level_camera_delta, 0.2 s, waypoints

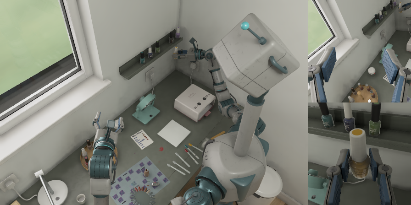R 125 1033 1310, -90 26 35, 37 1 93, 29. L -167 789 625, -1 15 99, 94 34 -4, 71. Base. Camera 1402, 0 75 66, 100 0 0

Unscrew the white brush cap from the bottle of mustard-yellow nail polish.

R487512461500480500471 L511513545494517516496 B500500500
